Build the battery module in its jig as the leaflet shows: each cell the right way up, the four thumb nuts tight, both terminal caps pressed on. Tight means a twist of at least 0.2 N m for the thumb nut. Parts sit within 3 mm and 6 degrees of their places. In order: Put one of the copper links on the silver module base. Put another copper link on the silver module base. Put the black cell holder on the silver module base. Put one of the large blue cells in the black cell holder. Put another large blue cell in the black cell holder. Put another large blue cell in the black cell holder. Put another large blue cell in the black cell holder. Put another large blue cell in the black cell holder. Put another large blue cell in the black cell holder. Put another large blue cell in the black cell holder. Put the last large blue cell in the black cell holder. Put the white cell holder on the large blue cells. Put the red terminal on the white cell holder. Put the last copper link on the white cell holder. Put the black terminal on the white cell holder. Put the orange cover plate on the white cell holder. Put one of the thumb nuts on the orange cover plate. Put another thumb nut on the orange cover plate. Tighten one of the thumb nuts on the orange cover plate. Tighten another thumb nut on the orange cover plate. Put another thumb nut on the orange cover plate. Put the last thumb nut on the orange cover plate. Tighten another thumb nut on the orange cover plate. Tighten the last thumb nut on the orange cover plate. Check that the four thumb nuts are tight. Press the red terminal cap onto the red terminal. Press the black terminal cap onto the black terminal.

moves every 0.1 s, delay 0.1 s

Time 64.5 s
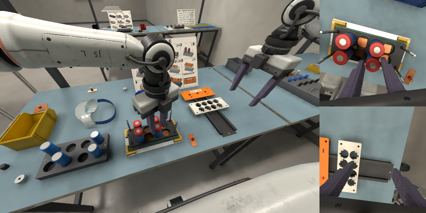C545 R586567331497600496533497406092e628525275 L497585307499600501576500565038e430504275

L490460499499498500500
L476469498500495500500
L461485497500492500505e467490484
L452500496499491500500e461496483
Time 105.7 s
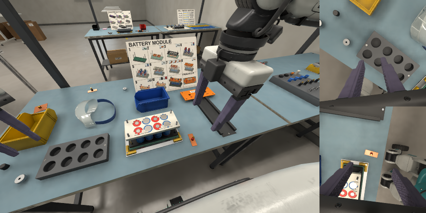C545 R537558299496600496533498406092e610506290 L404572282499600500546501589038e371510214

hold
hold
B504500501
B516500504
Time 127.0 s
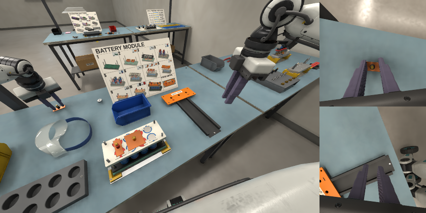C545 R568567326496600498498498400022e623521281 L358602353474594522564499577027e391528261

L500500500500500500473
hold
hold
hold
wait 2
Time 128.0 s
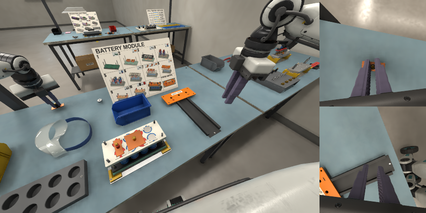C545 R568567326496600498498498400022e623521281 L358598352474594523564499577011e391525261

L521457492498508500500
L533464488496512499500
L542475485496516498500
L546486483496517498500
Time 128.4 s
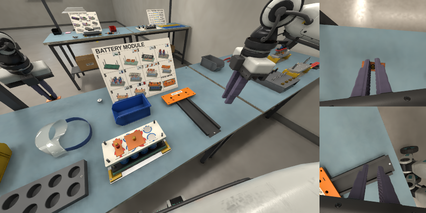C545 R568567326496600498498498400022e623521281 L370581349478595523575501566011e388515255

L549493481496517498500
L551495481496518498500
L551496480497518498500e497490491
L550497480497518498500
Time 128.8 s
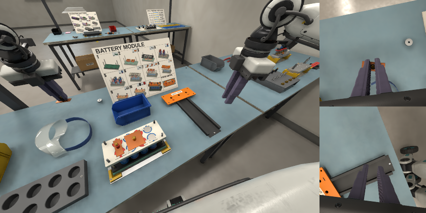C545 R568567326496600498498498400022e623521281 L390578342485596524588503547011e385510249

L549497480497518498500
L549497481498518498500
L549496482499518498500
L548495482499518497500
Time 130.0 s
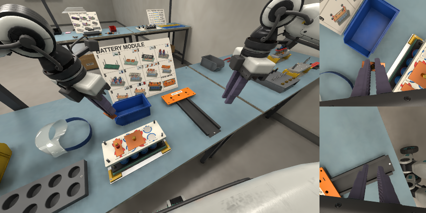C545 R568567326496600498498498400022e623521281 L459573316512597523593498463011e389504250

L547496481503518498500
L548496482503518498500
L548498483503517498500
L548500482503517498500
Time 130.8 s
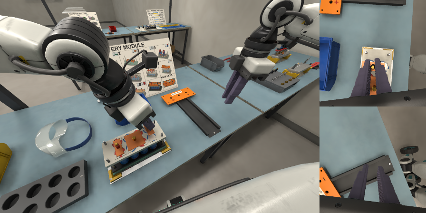C545 R568568326496600498498498400022e623521281 L496574301525594523568500426011e404500262

L500501500
hold
hold
R493504507500498500506 L499503497
R486509514500495500519 L498506494501499501500
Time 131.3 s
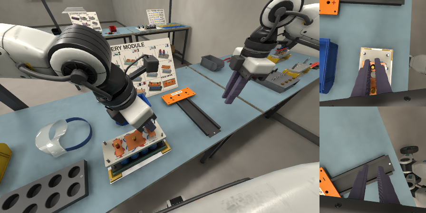C545 R568568326496600498498498400022e623521281 L497575301526594523567499426011e404501262

R478514522500491500500 L498507496
R472517527500489501531 L499506500
R470518531500488501500e473492527 L500505500
R470518534500487500540e470493527 L500503500499500500514
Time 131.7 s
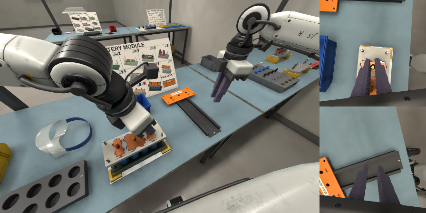C545 R559573335496600497510497401022e616519289 L496578299525594524568501427011e404501263

R469518535501487500540e467496527 L500501500500500500511
R469520536501487501536 L500499500
R468520536501487501500 L500489499
R468520536501487500512 L500476498
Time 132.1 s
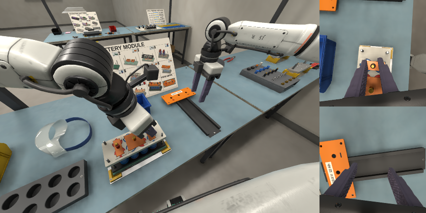C545 R546581350497600495529496404079e601517302 L496578299525594524568500427022e404502263

R469518533501487500500 L496462498499499500500
R470516529502488501505 L490455497498498500500e494484485
R476512523502491501500 L474466495497494500500e484489479
R483508517501494500500 L458483492495491501500e473499475
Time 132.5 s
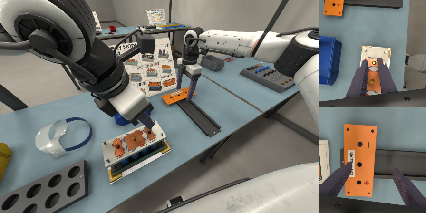C545 R532590364497600494547496412096e583521311 L494563298525594523569500428022e402496258

R491504510501497500500 L449497489494490502500e469506473
L447504488493489502500e469510472
L447506487493488502500e471512471
R500500500 L447507488494488503500e473512470
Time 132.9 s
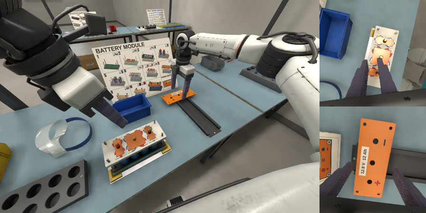C545 R528592369498600495552497414096e576522313 L473560294520596519579495439022e389498246

L445508488494488503500e476513469
L443509487494488503500e477516467
L443509488494488504500e480517469
L443509490495488504500e484516470
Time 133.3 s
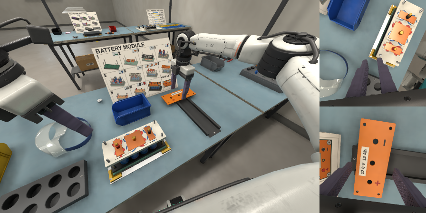C545 R528592369497600495552497414096e577522313 L452563290515598514588493453022e377505231

L443508489495488504500e486516469
L444507487495488504500e488516470
L446507487495488504500e491514473
L446506488495488505500
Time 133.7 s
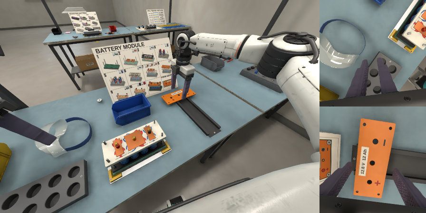C545 R528592369497600495552497414096e577522313 L423567284508599508596494472022e370512217

L446505489496488505500
L447504491496488504500
L457505493497491504500
L469505495498494504500
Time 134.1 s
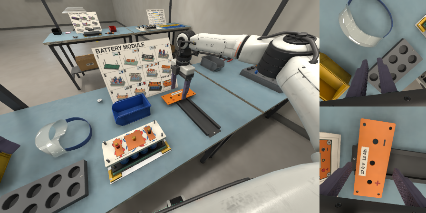C545 R528592369497600495552497414096e577522313 L399569280503600503600498490022e368519207

L483503497
L495501499499499501500
hold
hold
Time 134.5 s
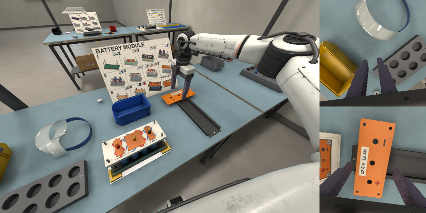C545 R528592369497600495552497414096e577522313 L391571278500600501600500496022e367521205

R497508501
R495516501500499500500
R497516501
R499509500
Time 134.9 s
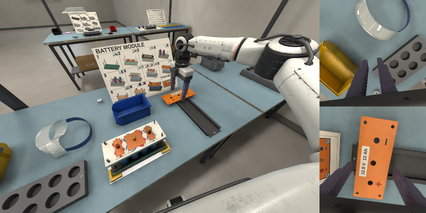C545 R527596369498600495552497415096e575524314 L391571278499600501600501496022e367521205

R500504500
hold
hold
R500500500500500501474
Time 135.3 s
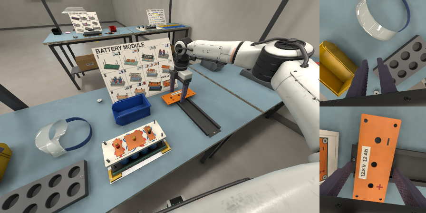C545 R526598369498600495552497415096e575525314 L391571278499600501600501496022e367521205

hold
R500500500500500500500
hold
hold
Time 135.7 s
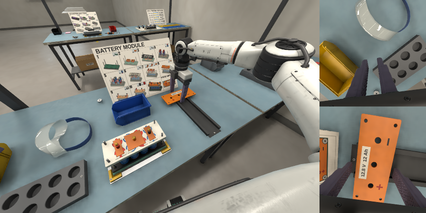C545 R526598369497600495552498415096e576525314 L391571278499600501600501496022e367521205

hold
hold
hold
R500498500
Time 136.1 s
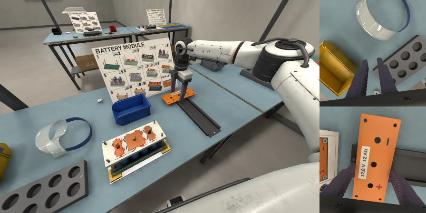C545 R526598369497600495552497415080e575525314 L391571278499600501600501496022e367521205

R499489500
R498478498
R494467490
R489462480
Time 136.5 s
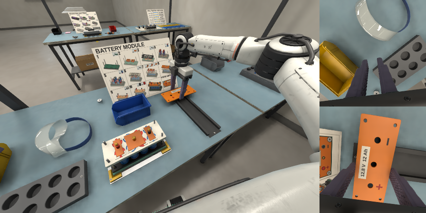C545 R526592368497600495552498415080e576523314 L391571278499600501600501496022e367521205

R482465469
R477473461
R476481459e501485496
R475486458e499485496
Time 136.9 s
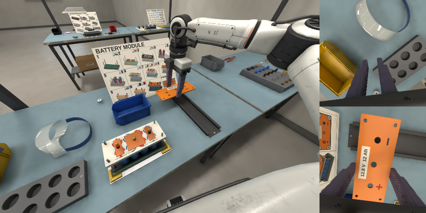C545 R517578354497600496552498415080e578516312 L391571278499600501600501496022e367521205

R474489457
R473490456
R473490455
R473490455
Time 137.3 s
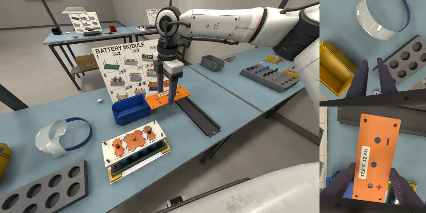C545 R506573335497600496552498415080e577510310 L391571278499600501600501496022e367521205

R473489456
R472486456
R473485456e477483496
R474485456
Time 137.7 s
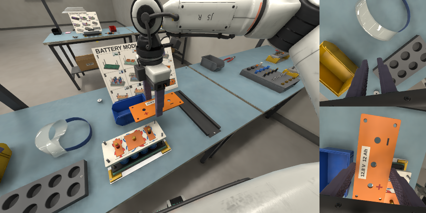C545 R494568315497600496552498415080e569505310 L391571278499600501600501496022e367521205

R473488456
R472491456
R474498457
R477505462
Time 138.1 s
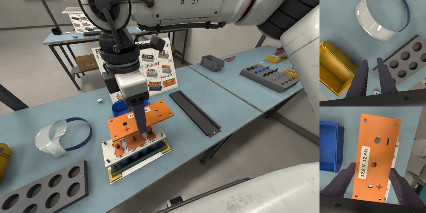C545 R482564296497600496552498415080e557498307 L391571278499600501600501496022e367521205

R485514477
R494518491
R499512498
hold
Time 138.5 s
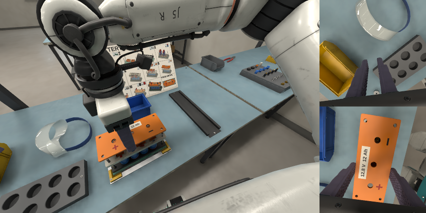C545 R477569287497600496552498415080e548498307 L391571278499600501600501496022e368521205

R500500500
hold
R501500501 L500500502500498500504
R502502501 L503501511501492499500
R502505502 L506502523502483498500
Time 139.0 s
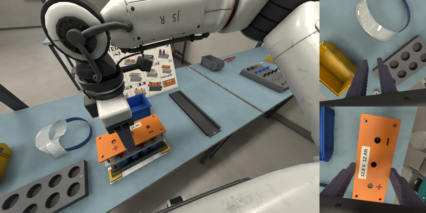C545 R477570287497600495552498415080e548499307 L391571278499600501600501497022e367520205

R501507502 L510502535502473497500e505485525
R501508501e499501500 L514503544503465496500
R501508500e499500500 L516504549503460495500
R500508500e498501500 L515507550503459494505
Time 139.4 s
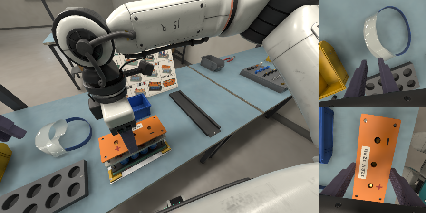C545 R477573288497600495552497415080e549500307 L393572293503600504594496535026e369515216

R500508501 L514506551502459493500
R501509502 L514505552502459492500
R501507502 L516504553502460492500
R501505502501500499514 L517504553501460491504
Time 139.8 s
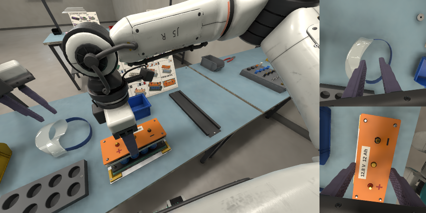C545 R477577287497600495552497415080e549501308 L398574314508599510554487583031e375511232

R501503502501500499512 L515504552500460490500
R501499502 L512504551500460490503
R500490501 L512507549499460490500e524502532
R502480501500499500500 L514510547499461489500
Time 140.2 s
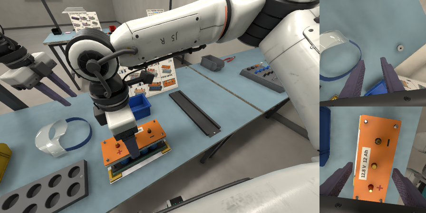C545 R477578288498600495552497415094e548501308 L403576335514598516495485599038e384512249

R518479509500494500500 L513515547499463489500
R535483516500490500500 L512521545498465489503
R544490520500487500500 L512529539498470490500
R545495521500486500500 L510535530499477492500
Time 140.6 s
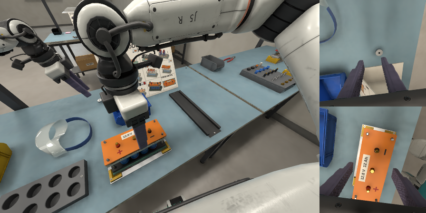C545 R483570291498600496557498418092e558500308 L408582351519596521446493584041e397517264

R545497521500486499500 L505532518500487495500
R546498522500486499500e547510494 L501524508500495498500
R547499520500486499500e546511491 L499512503
R547499518500486499500e545512488
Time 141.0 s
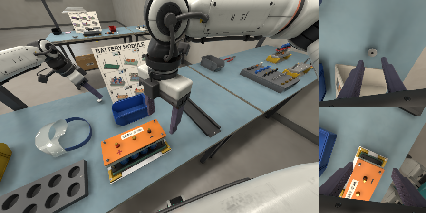C545 R505568301498600495575498434092e580504307 L412597361523594524424502565041e405526271

R546499519500486499500 L499500500
R546498521500486499500
R546498523500486499500 L499500500500499500500
R547499523500487499500
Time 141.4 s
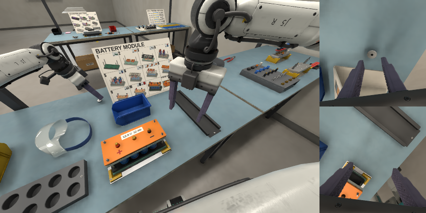C545 R526567310499600495588498452092e599511301 L412598362523594525424501565041e405527271

R546499521500487499500
R544499519501487499500e525510480
R534500514501490499500e518507484
R523500510500493499500e511505490
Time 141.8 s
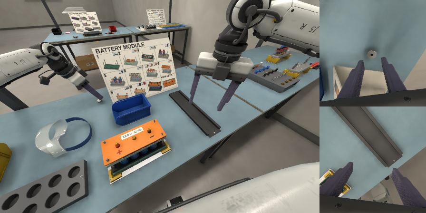C545 R546567320500600495596498471092e613518292 L412598361522594525423502564041e404527271

R511500506
hold
R500500500501500499500
hold
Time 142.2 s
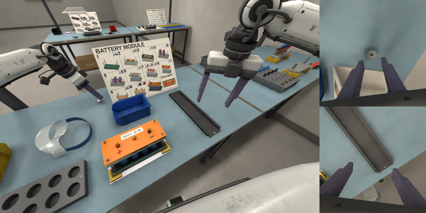C545 R552567323501600495597498477092e616519289 L412598361523594525423502564041e404527271

hold
L499506499
L498512498
L498515498500501500500
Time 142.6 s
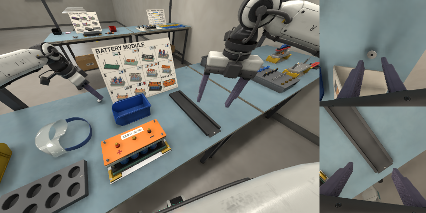C545 R552567323502600495597497477092e616519289 L412598362523594525423501564041e404527271

L499514500
L500510501
L500506500
hold
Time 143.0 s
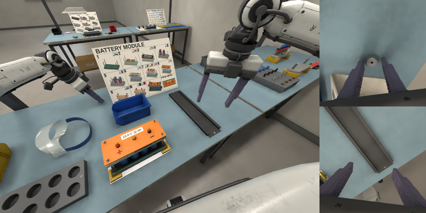C545 R552567323502600495597497477092e616519289 L411604361523594525424502565041e404530271

hold
L500500500500500500474
hold
hold
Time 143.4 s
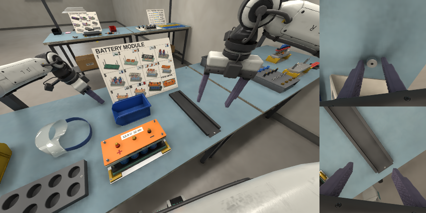C545 R552567323502600495597497477092e616519289 L411605361523594525424501565041e404530271

hold
hold
hold
L501498500
L502489499
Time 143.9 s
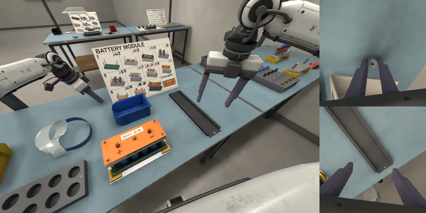C545 R552567323502600495597497477092e616519289 L411605361523594525424501565024e404530271

L504477498
R500500500 L508463495
L514455492
L523459484500500500500
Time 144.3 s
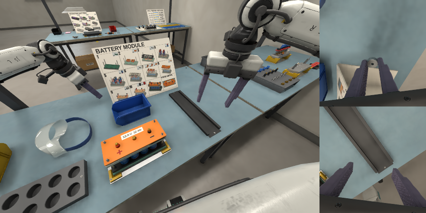C545 R552567323502600495597497477092e616519289 L413596360523594525424501565024e402525269

L531469476e485469480
L538479470
L542487468
L542492466
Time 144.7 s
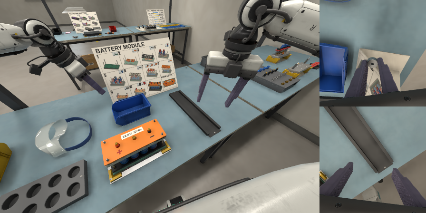C545 R552567323502600495597497477092e616519289 L429580349522594526423500564024e396511261

L542494464
L543493464
L545492465
L545493465e507481495
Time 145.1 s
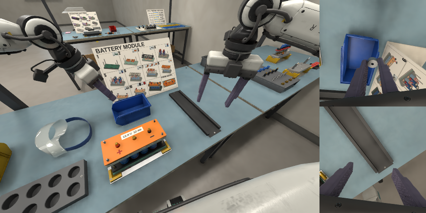C545 R552567323502600495597497477092e616519289 L448577333522594526423500564024e393504255

L544495466e511480497
L544496467
L544494469
L544492469
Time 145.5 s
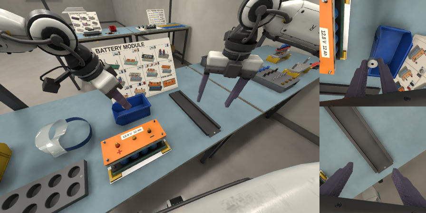C545 R552567323502600495597497477092e616519289 L465575320522594525423501564024e398495254

L544492468
L543492468
L543493467
L543496466e531480501
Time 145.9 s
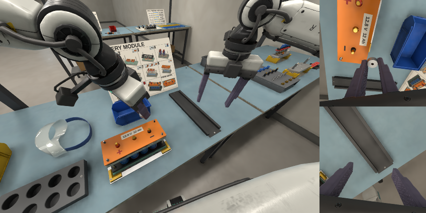C545 R552567323502600495597497477092e616519289 L484571306522594525423501564024e408487255

L540501468e533481500
L528507478e524490502
L513512490
L504509497
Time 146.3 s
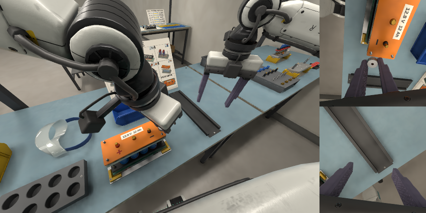C545 R552567323502600495597497477092e616519290 L501573293522594525424500564024e421480255

L501503499
hold
hold
L497503502
L495507503
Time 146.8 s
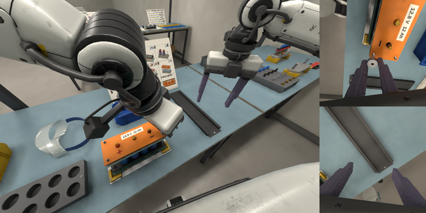C545 R552567323502600495597497477092e616519289 L502574292523594525424501565024e422480256

L497508502
L499507500
L500508500
R498500499500499500495 L499507500500500500514
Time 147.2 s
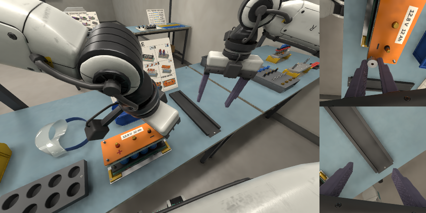C545 R552567323502600495597497477092e616519289 L500577293523594525424501565024e421481257

R489501495500497500500 L499507500499500500512
R479501489500494500484 L499505500
R467499481500491500500 L500492500
R459498474499488500488 L497479498
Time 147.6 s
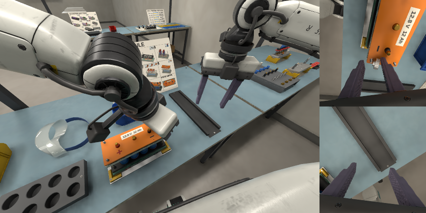C545 R547567320502600496598497482076e614518291 L500579293523594524424502564038e421482257

R456499472499487500500e471485520 L479479496499498501500
R455501473499486501489e468485519 L460486494498497501500
R454501474500486501500e464486519 L449495492497496501500
R454501474500487501489e459489519 L445502492497496501500
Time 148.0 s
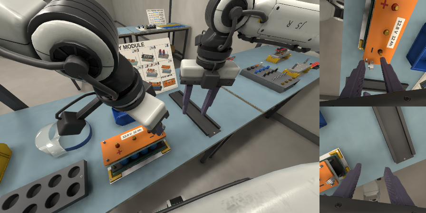C545 R531567310503600496600497498054e601512300 L494572292522595524422502563036e412481252

R455502474499487501500e457490517 L445504493497496501504
R458505474499487501495e457490513 L445504494496495501500
R468507480500490501500e467497510 L443503494496495502500
R480508487500494501500e479501506 L442503493497496502500
